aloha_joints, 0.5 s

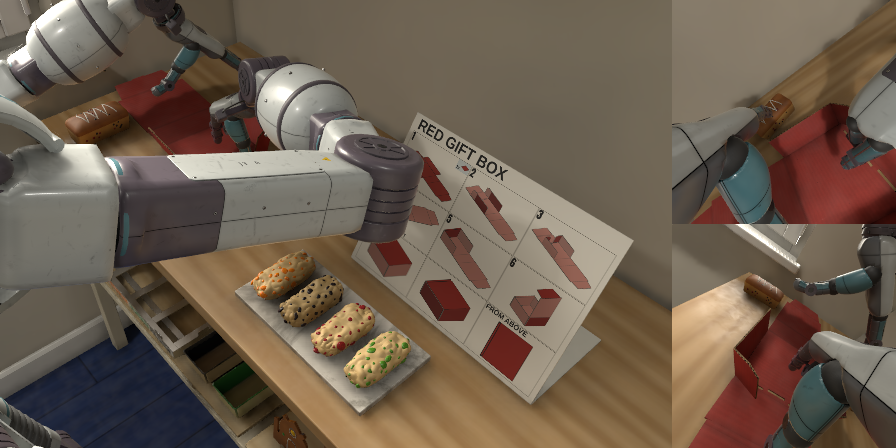R joints 77 23 -91 88 80 -45 -14, 637 140 61, -1 -1 -100, 23 97 -1, 85, tips 21 -14 152, 22 129 153, 8 54 93. L joints 40 35 -22 97 41 -91 10, 691 294 120, -23 5 -97, -95 22 24, 119, tips 21 44 130, 38 -177 120, 6 -190 126. Torso joints 565. Base. Camera -119 -759 938, 56 46 -68, 64 -77 0
[0.700, 0.609, -0.379, 1.702, 0.711, -1.589, 0.183, 1.00, 0.021, 0.044, 0.130, 0.038, -0.177, 0.120, 0.006, -0.190, 0.126, 1.349, 0.399, -1.590, 1.541, 1.396, -0.781, -0.243, 0.72, 0.021, -0.014, 0.152, 0.022, 0.129, 0.153, 0.008, 0.054, 0.093, 0.565, 0.000, 0.000, 0.000]

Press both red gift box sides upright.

[0.631, 0.609, -0.388, 1.689, 0.681, -1.513, 0.177, 1.00, 0.022, 0.044, 0.129, 0.038, -0.177, 0.120, 0.006, -0.189, 0.126, 1.298, 0.381, -1.613, 1.482, 1.383, -0.722, -0.290, 0.72, 0.022, -0.014, 0.151, 0.022, 0.130, 0.152, 0.008, 0.054, 0.093, 0.565, 0.000, 0.000, 0.000]
